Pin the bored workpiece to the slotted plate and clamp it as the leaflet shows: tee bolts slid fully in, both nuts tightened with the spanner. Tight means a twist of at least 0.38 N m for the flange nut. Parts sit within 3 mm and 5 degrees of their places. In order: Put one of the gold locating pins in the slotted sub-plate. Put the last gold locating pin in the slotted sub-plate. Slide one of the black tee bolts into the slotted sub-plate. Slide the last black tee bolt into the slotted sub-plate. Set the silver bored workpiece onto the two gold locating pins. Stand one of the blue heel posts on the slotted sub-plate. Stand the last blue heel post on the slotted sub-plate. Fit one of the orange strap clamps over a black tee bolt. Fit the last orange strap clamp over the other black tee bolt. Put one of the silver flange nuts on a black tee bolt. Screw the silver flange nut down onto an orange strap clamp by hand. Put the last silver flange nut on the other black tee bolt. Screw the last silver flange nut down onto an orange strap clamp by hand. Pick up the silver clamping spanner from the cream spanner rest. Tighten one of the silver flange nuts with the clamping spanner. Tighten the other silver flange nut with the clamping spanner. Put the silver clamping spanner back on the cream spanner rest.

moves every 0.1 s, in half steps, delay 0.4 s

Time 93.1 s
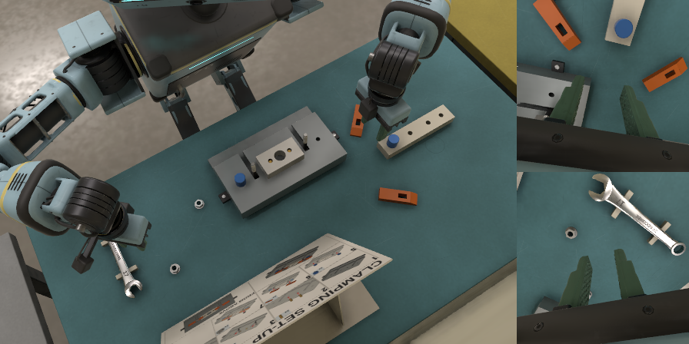C564 R424719318500600500402500522028e357687346 L555719381500600500550500413044e584667453

L500536500
L498514499500500500500
hold
L500500500
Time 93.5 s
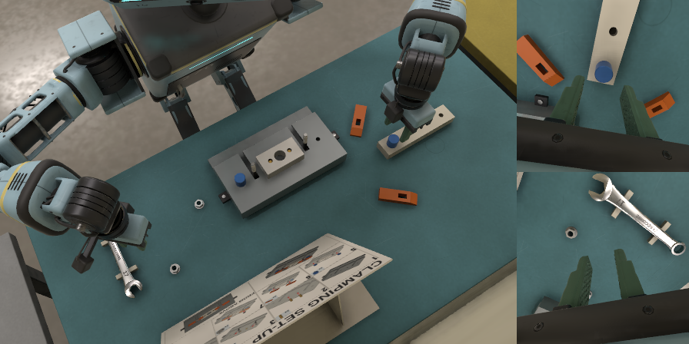C564 R424719318500600500402500522028e357687346 L567730384500600500550500413044e588674459

L500500500
L500506500
L500518500
L500526500
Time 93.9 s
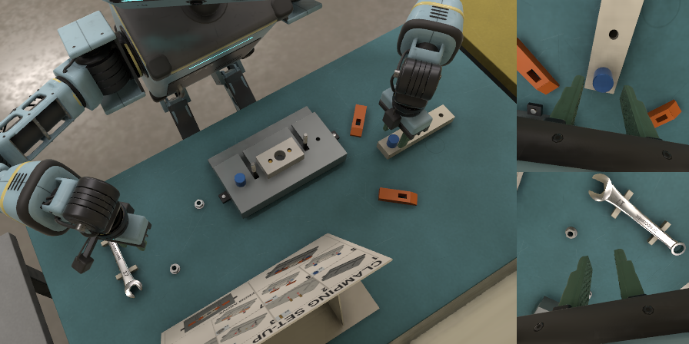C564 R424719318500600500402500522028e357687346 L567735384501600500550500413044e589676459

L500528500e501504498
L500522500
L500510500
hold
hold
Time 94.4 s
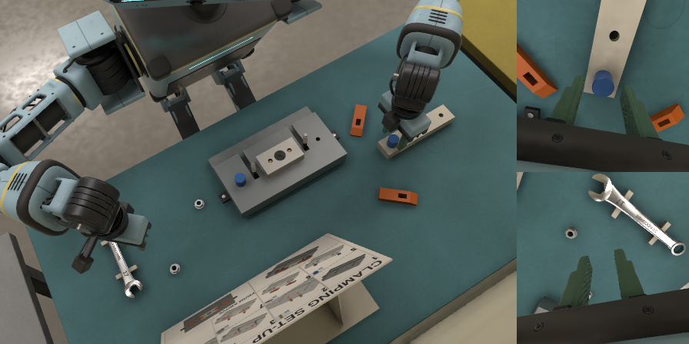C564 R424719318500600500402500522028e357687346 L567738384500600500550500413044e589677458

L500500500500500500477
hold
hold
hold
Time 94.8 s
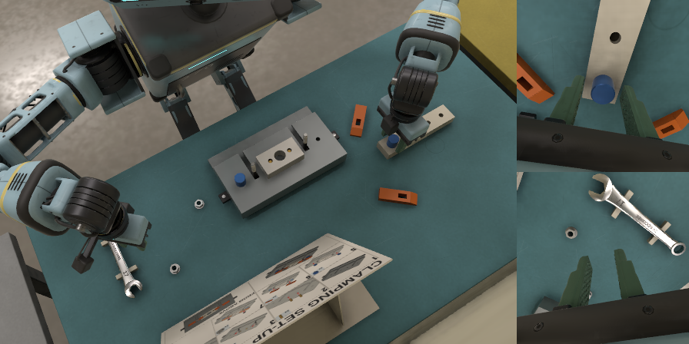C564 R424719318500600500402500522028e357687346 L568741384501600500550500413044e589678458

hold
hold
L500484500
L497464501
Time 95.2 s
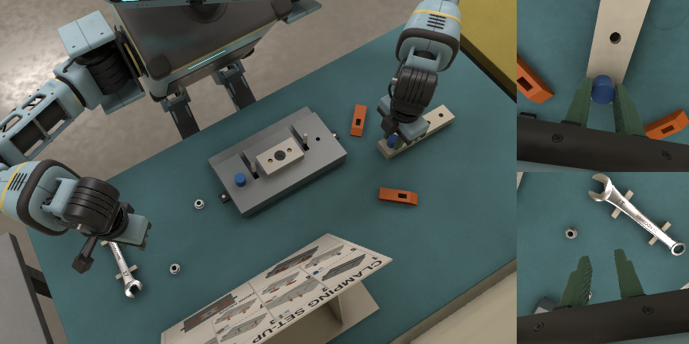C564 R424719318500600500402500522028e357687346 L568741384501600500550500413025e589678458

L480442501
L456434503
L419446506e483464483
L390468510e479466471
L376486512e474468461
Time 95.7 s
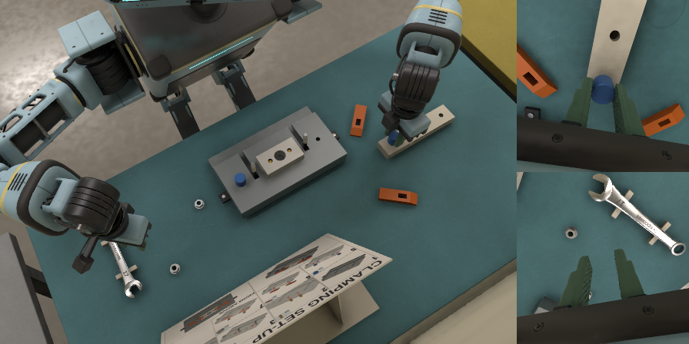C564 R424719318500600500402500522028e357687346 L567736384500600500550500413025e589676459

L374498511e469472450
L384510508e468478448
L401516508e469486450
L438522505e481498465
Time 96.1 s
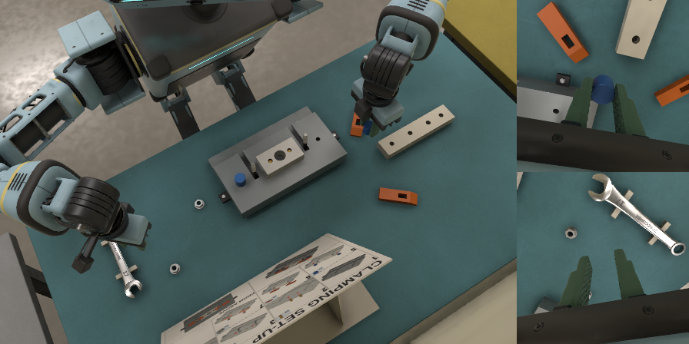C564 R424719318500600500402500522028e357687346 L548726386501600500550500413025e586669455

L471524502e495506483
L493518502499500502500e500508494
Le500502500
L500500500
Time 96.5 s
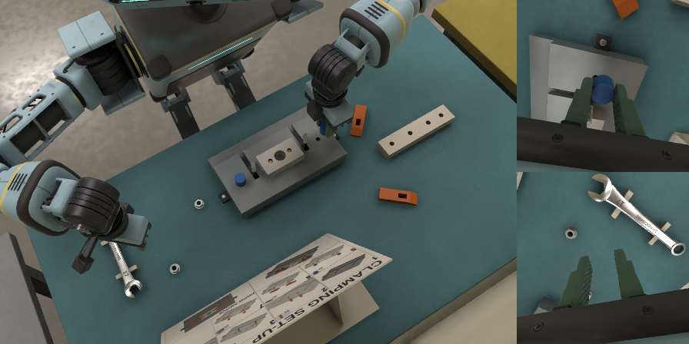C564 R424719318500600500402500522028e357687346 L525729388501600500550500413025e579664444

hold
hold
hold
L503506499
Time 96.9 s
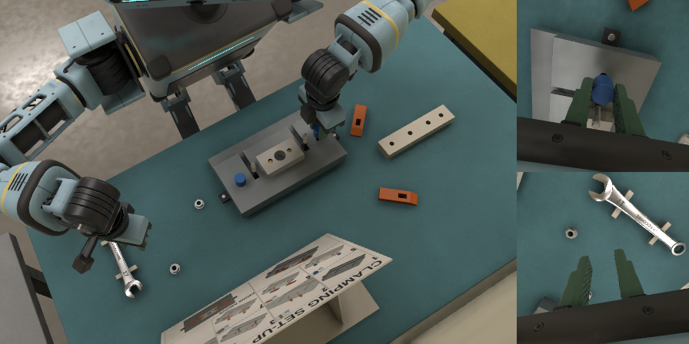C564 R424719318500600500402500522028e357687346 L523732388500600500550500413025e578665442

L503514499
L502516501
L500516500
L500516500
L500516500
L500514500
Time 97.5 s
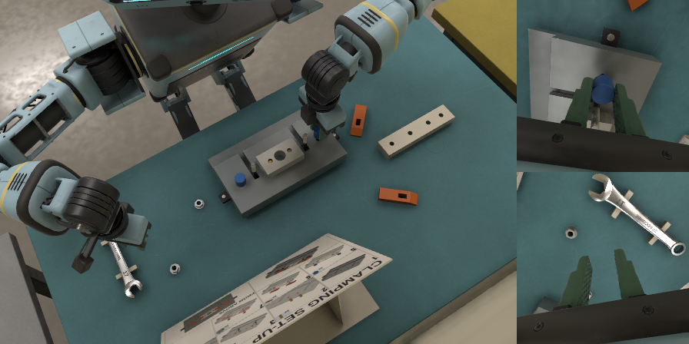C564 R424719318500600500402500522028e357687346 L523733388500600500550500413025e578666441

L500510500
L500506500
hold
hold
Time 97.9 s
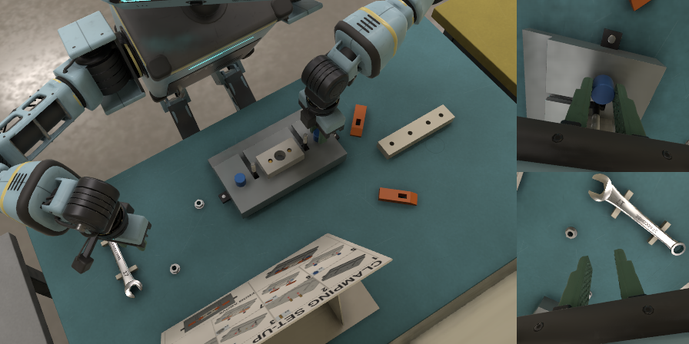C564 R424719318500600500402500522028e357687346 L523737388500600500550500413025e579668441

L502502501500500500511
hold
L500502500
hold
L500492500
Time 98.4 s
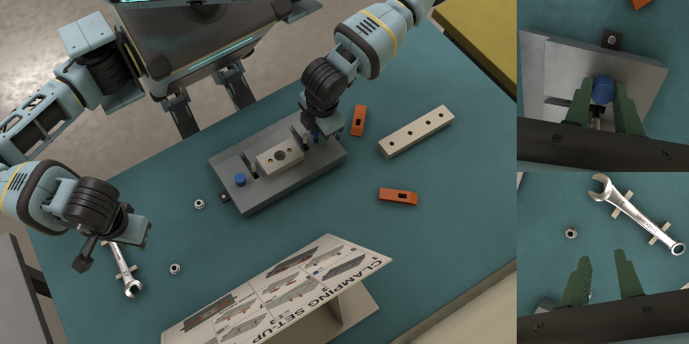C564 R424719318500600500402500522028e357687346 L523738388500600500550500413025e579668440

L500480500
L506472502500496500500
L515470510500488500500
L537474522500470500516e518486545
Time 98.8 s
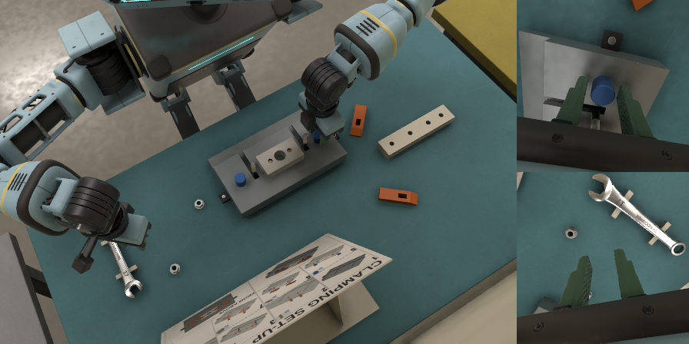C564 R424719318500600500402500522028e357687346 L523738388500600500550500413036e579668440

L563484538502446501500
L583496552502430501500e546526588
L594508558500424500500
L585526553500430500500
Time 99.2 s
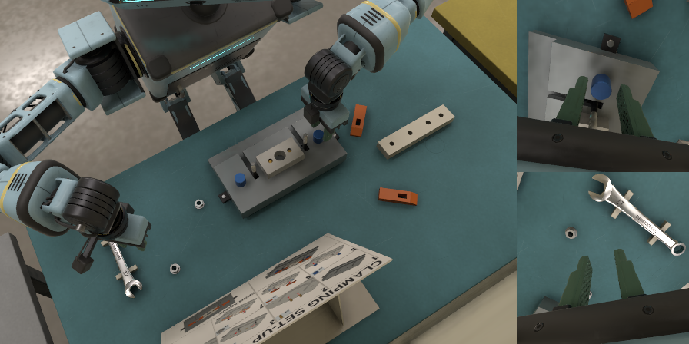C564 R424719318500600500402500522028e357687346 L526732389501600500555499417036e579667443

L563548538501446498500
L537556522503468499500
L516546508
L504528501500498500500
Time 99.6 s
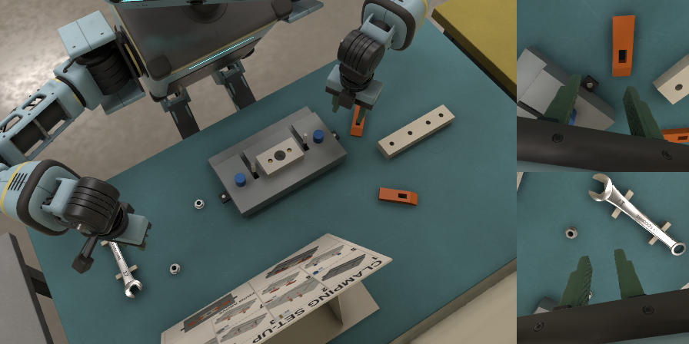C564 R424719318500600500402500522028e357687346 L544732400500600500589500455052e588670461

hold
hold
L500500500
hold
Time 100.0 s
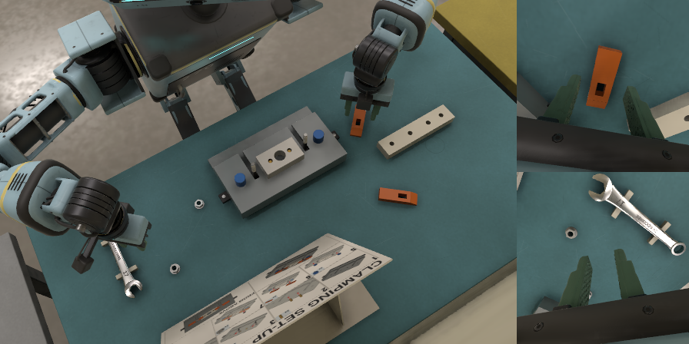C564 R424719318500600500402500522028e357687346 L551742405500600501597500474052e591677470

L500506500
L500516500
L500522500e498502493
L498524499
L498518499
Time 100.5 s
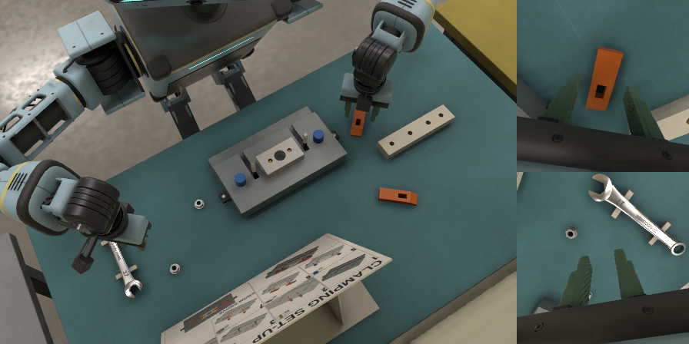C564 R424719318500600500402500522028e357687346 L551743404500600500597500474052e591678470

L499508502501498498500
hold
L500500500
L501500498500500500470
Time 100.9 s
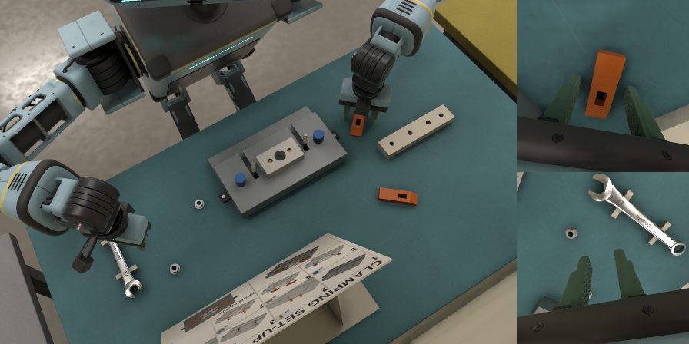C564 R424719318500600500402500522028e357687346 L550748404500600501597500474052e591678469

hold
L500500500
hold
hold
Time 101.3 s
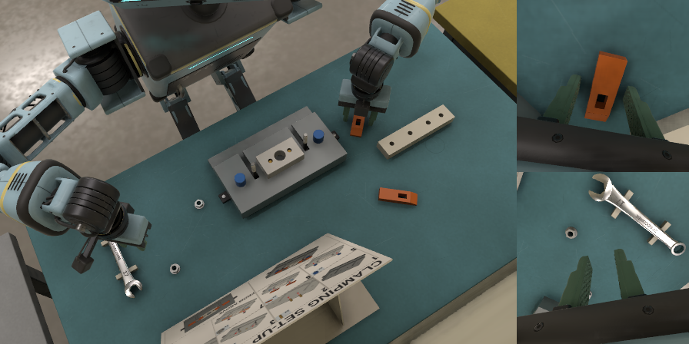C564 R424719318500600500402500522028e357687346 L550748405501600501597499475052e591679468

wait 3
L500482500
L500458500500502500500
L493420495498504499500
L485392490500510500500
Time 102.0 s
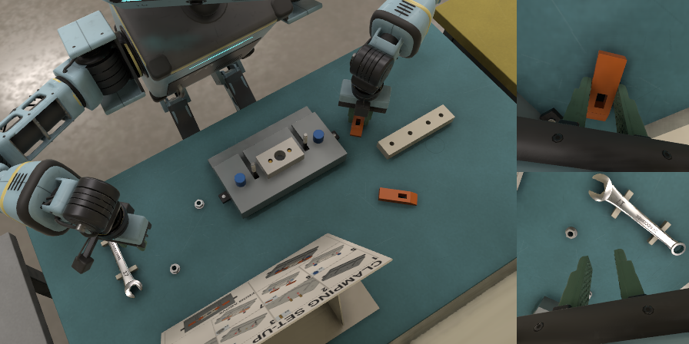C564 R424719318500600500402500522028e357687346 L550748404501600501597499475028e591679468

L462386477500526500500e482460468
L435398461500542500500
L409436447500558500500
L395470438500570500500
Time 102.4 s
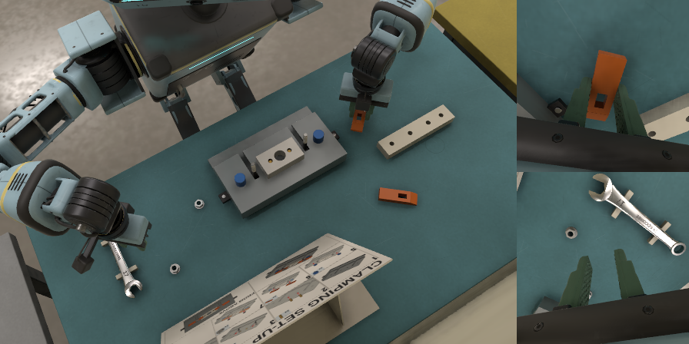C564 R424719318500600500402500522028e357687346 L550739404501600500596499473028e591676469

L395496438500570500500e446482393
L408510443500562500500e446492403
L439520463500540500500e464504436
L472526483499520502500e487510472
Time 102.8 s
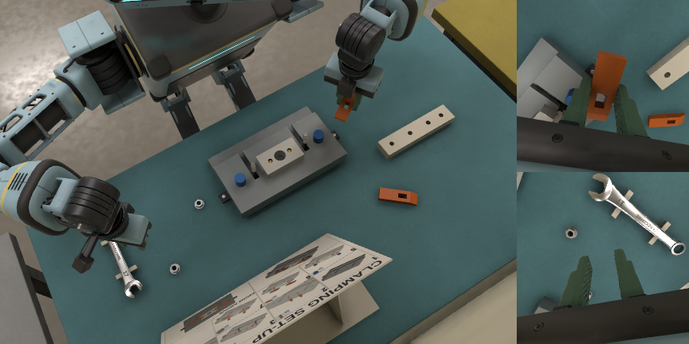C564 R424719318500600500402500522028e357687346 L537719396501600500584499446028e585667457

L493518495
hold
hold
hold
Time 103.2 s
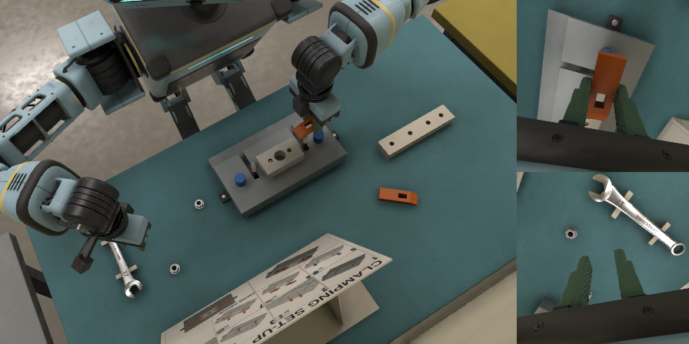C564 R424719318500600500402500522028e357687346 L518720385502600501554500416028e575665437

L500506500
L502512501501498498500
L500514500
L500516500
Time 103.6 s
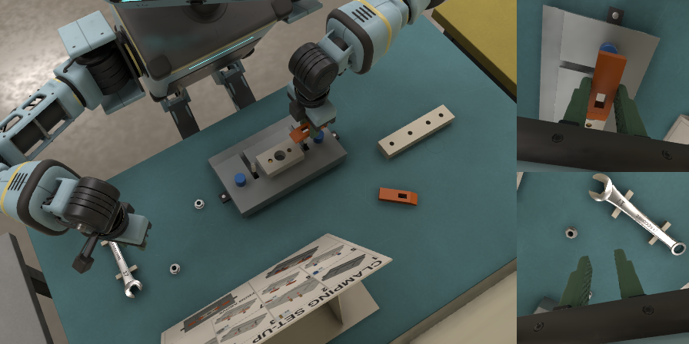C564 R424719318500600500402500522028e357687346 L517723384501600500551500414028e575666436

L500520500
L502522501
L500524500
L500524500
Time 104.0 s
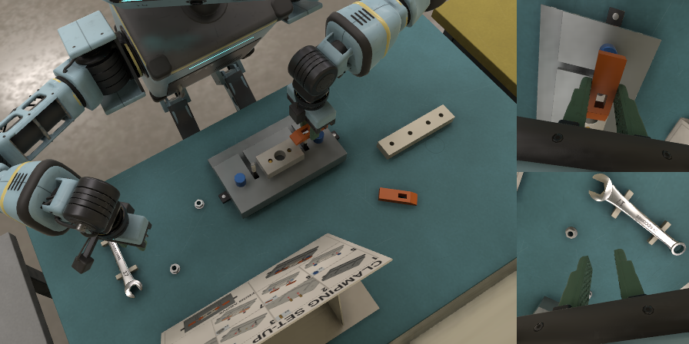C564 R424719318500600500402500522028e357687346 L517725384502600501552500415028e575667435

L500520500
L500514500
L500508500
hold
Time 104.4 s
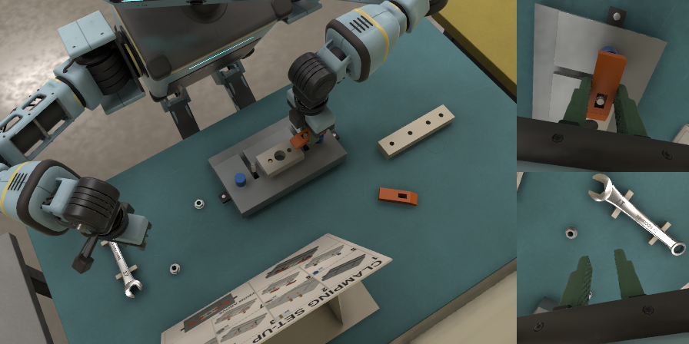C564 R424719318500600500402500522028e357687346 L517730384502600501552500415028e575669434

hold
L500502500501500498514
hold
L500500500500500500500
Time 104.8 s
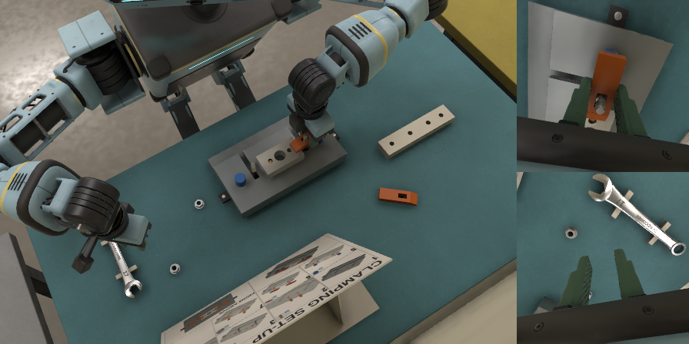C564 R424719318500600500402500522028e357687346 L517733384501600501552500415028e576671434

hold
L500490500
L500474500
L503450497500502500500
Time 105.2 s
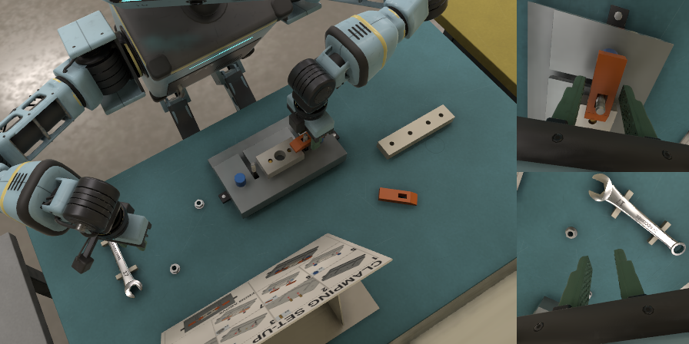C564 R424719318500600500402500522028e357687346 L517734384502600501552500415042e576671433

L508428495500504500500e491466512
L531432480500514500510e498472516
L562456459500526500500
L587484443500536500500
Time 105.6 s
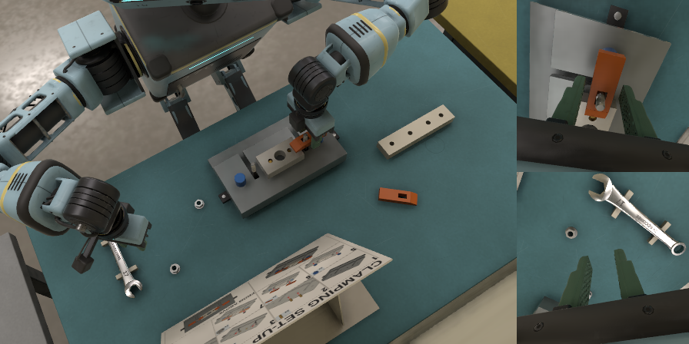C564 R424719318500600500402500522028e357687346 L517731384501600501552500415042e576670434

L602496433500544500500
L605500428500546500500
L606500426500546500500e497520484
L605502428500546500500e489514477
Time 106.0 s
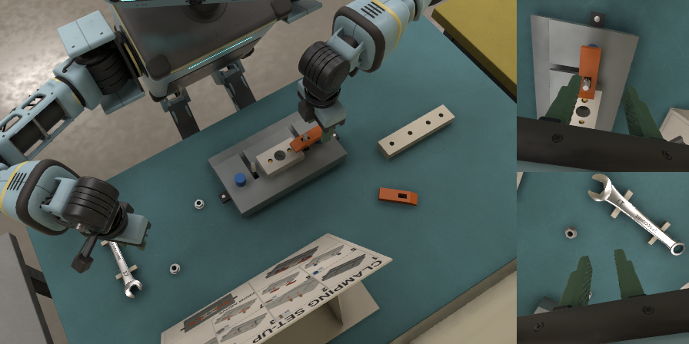C564 R424719318500600500402500522028e357687346 L524718379501600500543500410052e576666437

L605504430498546499500
L588522441498538499500
L560548458499526497500
L532578476499516497500
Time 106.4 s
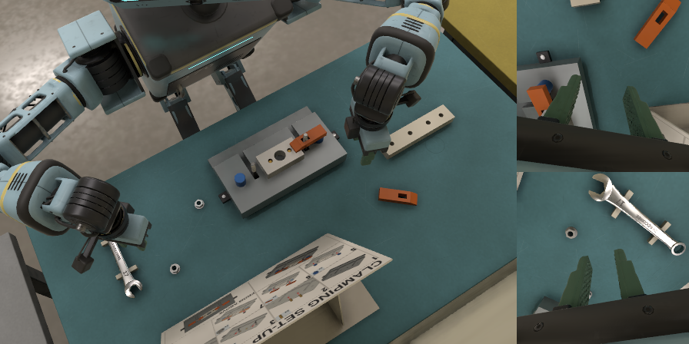C564 R424719318500600500402500522028e357687346 L547717365500600501511501401052e577672435

L512602490
L503598497
L500570500
L498538499
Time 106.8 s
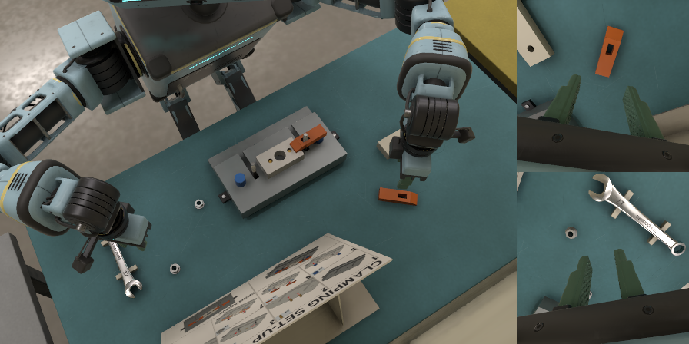C564 R424719318500600500402500522028e357687346 L565722353500600501483500401052e574677429

L498516499
hold
L500500500
hold
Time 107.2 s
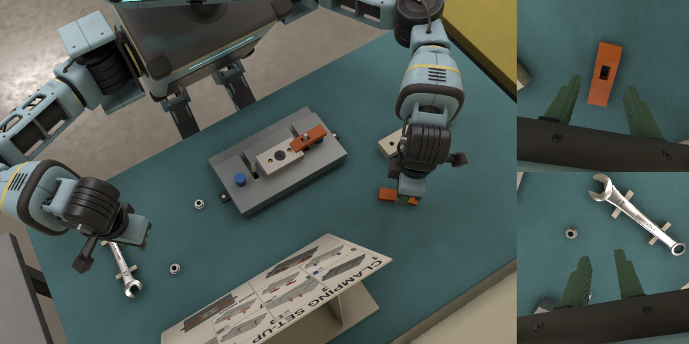C564 R424719318500600500402500522028e357687346 L567741351501600500480500402052e576686428

L500504500
L500514500
L502524501
L502526501500498500500
L500520500
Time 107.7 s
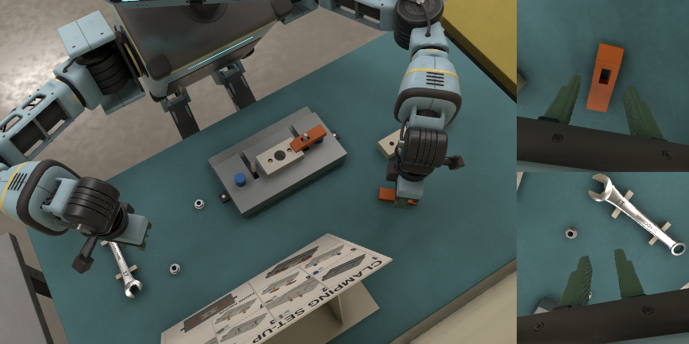C564 R424719318500600500402500522028e357687346 L567743351501600500480500402052e577688428

hold
hold
L500500500500500500470
hold
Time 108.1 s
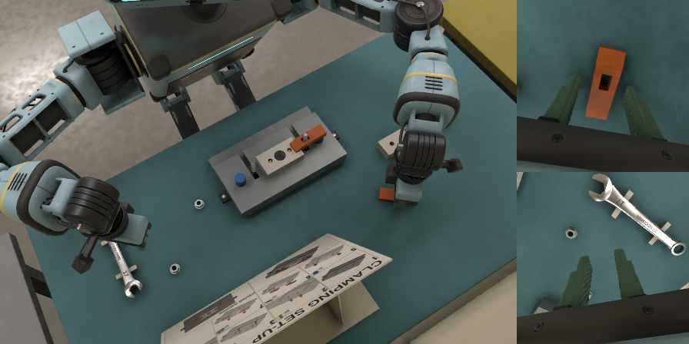C564 R424719318500600500402500522028e357687346 L567747351501600500481500402052e577690428

hold
hold
hold
hold
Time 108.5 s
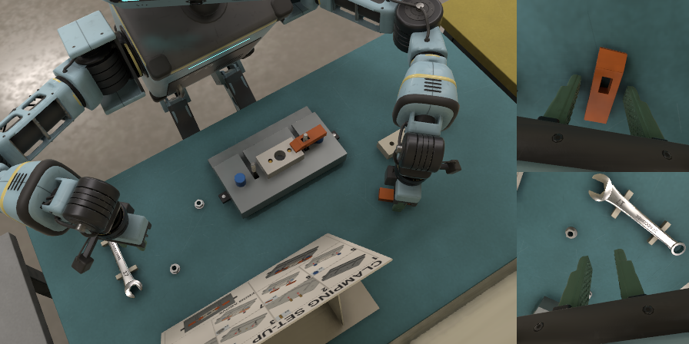C564 R424719318500600500402500522028e357687346 L567748351501600500481500402047e577690428

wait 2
L500484500
L498464499
Re500502500 L492430499e494460500
L482406504500496500500
L459396508500490500500
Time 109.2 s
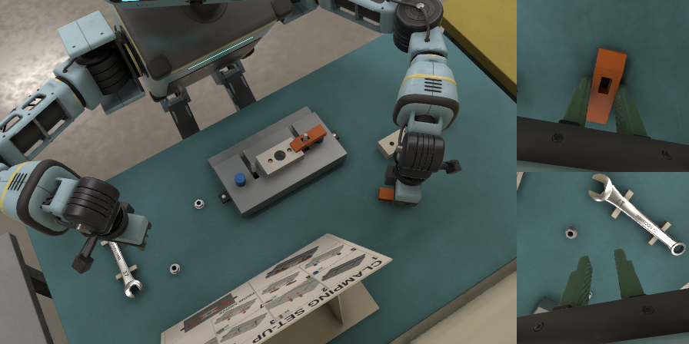C564 R424719318500600500402500522028e357687346 L567748351501600500481500402027e577690428

L434404512500484500500
L412422514500478500500
L396442517500474500500
L387464518502472501500
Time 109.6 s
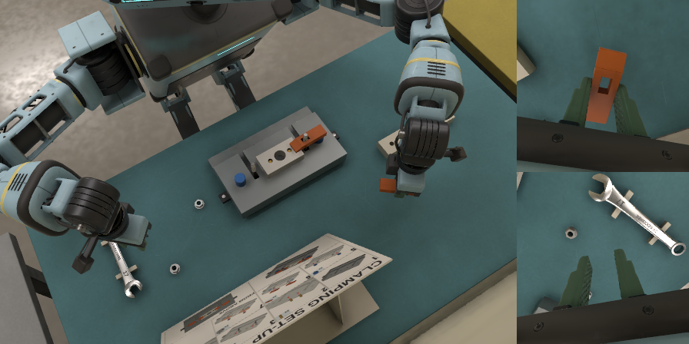C564 R424719318500600500402500522028e357687346 L564733352501600500484500401027e576683429

L382478518502472501500e469472480
L380490519500470500500e467474479
L380494519499470502500e459474472
L379498521501470503500
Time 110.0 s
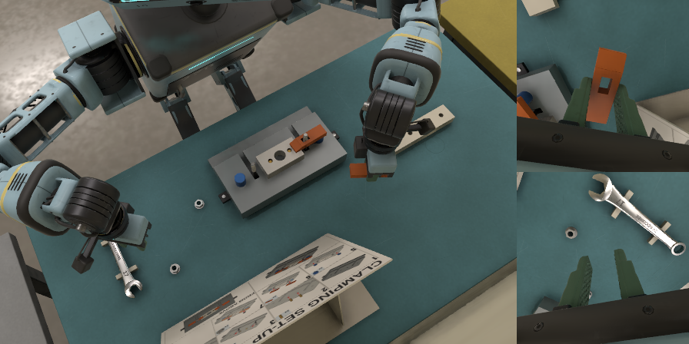C564 R424719318500600500402500522028e357687346 L544718355501600500501500400027e572674427

L380500519499470502500
L378506519500470500500
L380508518500470500500
L394514516500472500500
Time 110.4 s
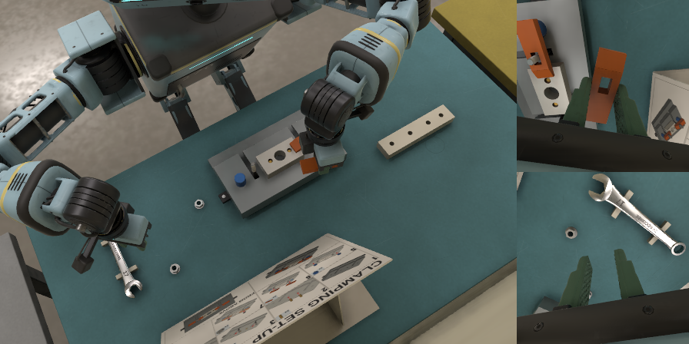C564 R424719318500600500402500522028e357687346 L518716359501600500523500403027e564668422

L412520514499478502500e449490477
L445526510499486502500
L477526504
L496516500
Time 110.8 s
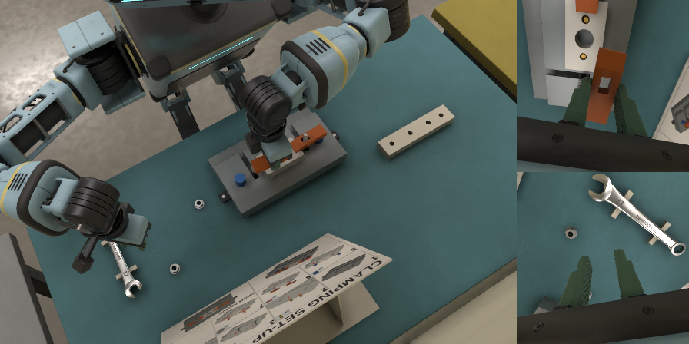C564 R424719318500600500402500522028e357687346 L492717363501600500544499410027e552664415

hold
hold
hold
L502506501
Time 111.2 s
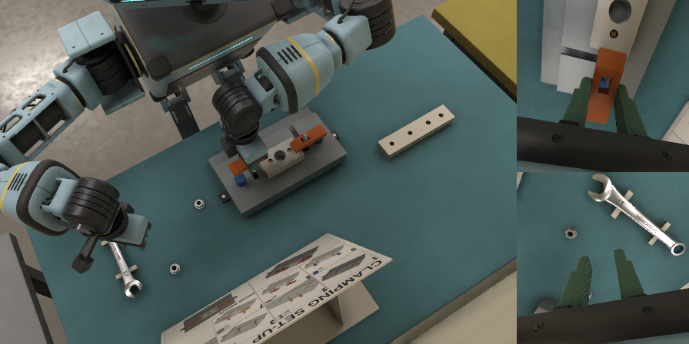C564 R424719318500600500402500522028e357687346 L482723364501600500551500414027e545664410

L503512499
L503516499
L500516500
L500520500
L500522500
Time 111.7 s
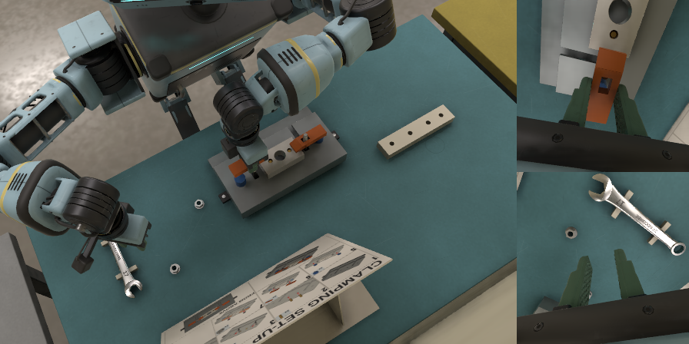C564 R424719318500600500402500522028e357687346 L482724364501600500551500414027e545665410

L500524500
L500524500
L500520500
L500514500
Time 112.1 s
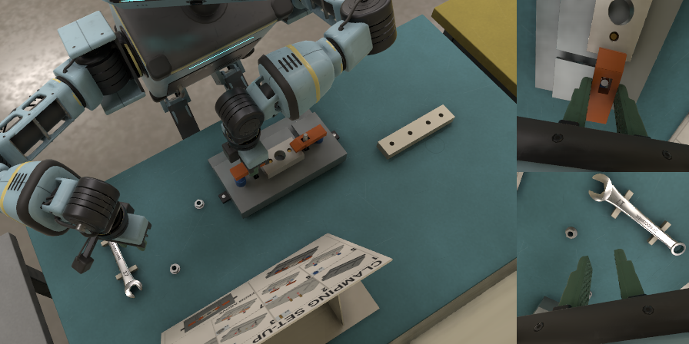C564 R424719318500600500402500522028e357687346 L482728364501600500551500414027e545667410

L499508502
hold
L500500500
hold
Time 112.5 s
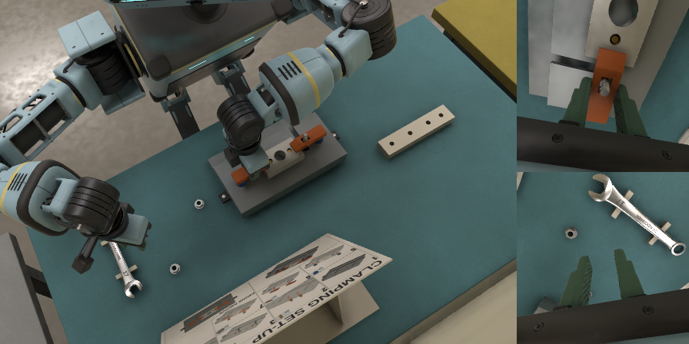C564 R424719318500600500402500522028e357687346 L482733364501600500551500414027e546669409

R500500500500498500500 L500500500500498500515
R503496499500488500500
R508494496500474500500 L500498500
R513494494500448500500 L500484500
R520494492500422500512 L502464501
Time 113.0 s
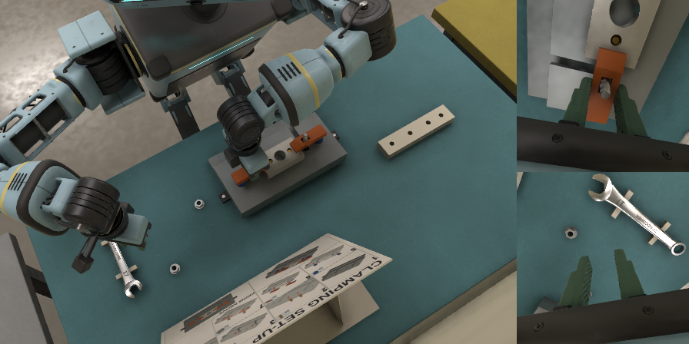C564 R424719318500600500402500522028e357687346 L482734364501600500551499414027e546670408

R522496491500406500500e521492489 L509442505
R525498490499398502500 L521426512
R525498490497396501500 L553432530e544464542
R526502488498396499500 L583446546e573472561
